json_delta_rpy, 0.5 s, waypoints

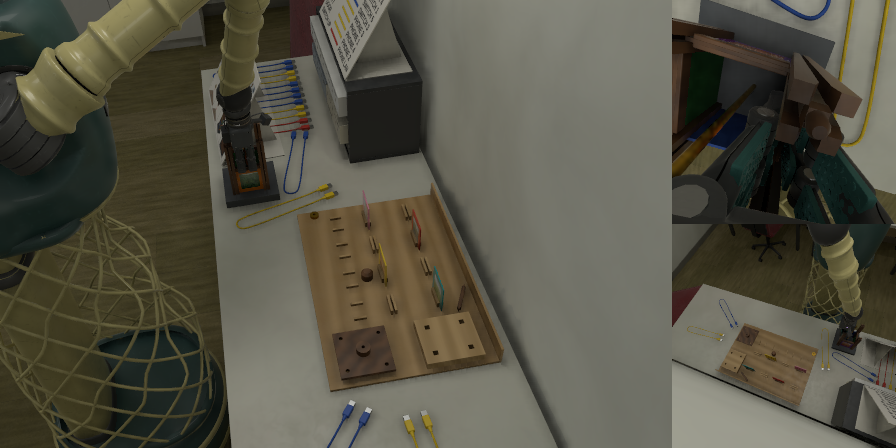R 489 104 941, 0 5 -100, -10 -99 -5, 8. Base. Camera 367 -1327 2068, 17 70 -70, 96 -29 -5

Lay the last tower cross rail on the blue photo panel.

{"arm": {"position": {"x": 0.2, "y": 0.9, "z": -2.2}, "grip": 0.20}, "base": {"forward": 0.1, "left": 0.0, "turn_left": 0.0}}
